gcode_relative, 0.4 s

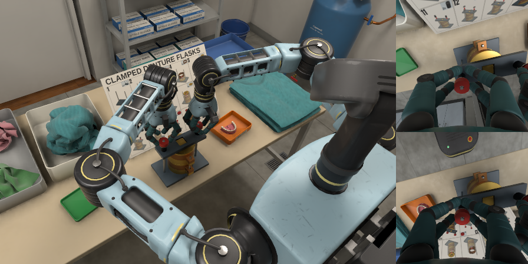R 471 -61 182, 0 0 -100, 26 96 0, 0, tips 19 -8 128, 19 5 126, -19 20 132, -19 -20 132. L 512 61 181, 0 0 -100, -29 -96 0, 3, tips 19 12 128, 19 -7 126, -19 -21 131, -19 21 131. Base. Camera -21 401 900, 50 -46 -74, -62 -78 7

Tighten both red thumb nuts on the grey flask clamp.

T1 G91 G1 X0.5 Y-11.7 Z-0.8 A0.0 B-0.3 C40.9 S39.2
T1 M100 (thumb) 0.0 -15.5 2.7
T1 M100 (index) 0.0 19.3 3.4
T1 M100 (middle) 0.0 21.8 4.3
T1 M100 (ring) 0.0 -21.1 4.2
T2 G91 G1 X-1.5 Y13.5 Z0.9 A0.0 B0.0 C40.7 S39.4
T2 M100 (thumb) 0.0 10.4 1.7
T2 M100 (index) 0.0 -13.7 3.2
T2 M100 (middle) 0.0 -16.8 4.5
T2 M100 (ring) 0.0 17.0 4.3
